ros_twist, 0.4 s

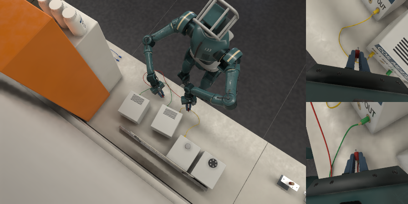R 488 -9 41, 0 57 -82, 100 1 0, 12. L 430 229 115, 30 39 -87, 80 -60 0, 13. Base. Camera 862 407 1711, -16 -24 -96, -74 67 -5

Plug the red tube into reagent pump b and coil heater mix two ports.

right_twist: {linear: {x: -0.001, y: 0.046, z: 0.098}, angular: {x: 0.02, y: 0.00, z: -0.52}}
right_gripper: {position: 0.000}
left_twist: {linear: {x: 0.029, y: 0.243, z: 0.012}, angular: {x: -0.01, y: 0.01, z: -0.44}}
left_gripper: {position: 0.000}
cmd_vel: {linear: {x: 0.000, y: 0.000}, angular: {z: 0.000}}
